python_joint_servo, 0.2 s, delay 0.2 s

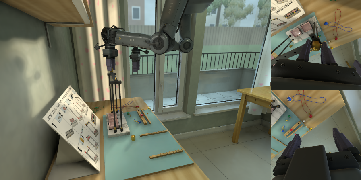R joints -14 2 -9 115 -3 -101 12, 343 -189 306, 0 0 -100, 0 -100 0, 94. L joints 10 -9 -18 92 -21 -105 -149, 452 41 345, 0 0 -100, -16 -99 0, 32. Torso joints 771. Base. Camera 87 859 472, 24 -93 -30, -97 -24 -2
right.servo_j([-0.245, 0.031, -0.162, 2.008, -0.052, -1.762, 0.215])
right.gripper.move(0.094)
left.servo_j([0.174, -0.164, -0.318, 1.611, -0.366, -1.841, -2.607])
left.gripper.move(0.032)
torso.move(0.771)
base.move(0.000, 0.000, 0.000)

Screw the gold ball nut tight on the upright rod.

right.servo_j([-0.245, 0.031, -0.162, 2.008, -0.052, -1.761, 0.215])
left.servo_j([0.193, -0.096, -0.449, 1.623, -0.009, -1.833, -1.960])
left.gripper.move(0.031)
